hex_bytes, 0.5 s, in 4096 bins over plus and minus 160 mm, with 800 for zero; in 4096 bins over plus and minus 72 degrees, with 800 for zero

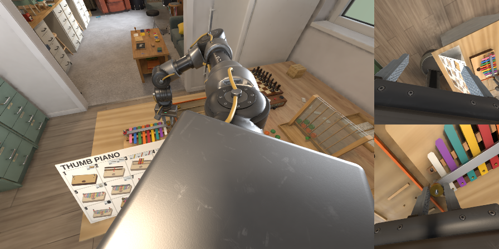R -107 630 511, 0 100 0, -99 0 12, 29. L -568 219 59, 0 100 0, 41 0 91, 110. Head -66 52. Camera 1498, 0 79 62, 100 0 0

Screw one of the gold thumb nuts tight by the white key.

7FC8018027FE8028A9CC5800800800800800800000800800
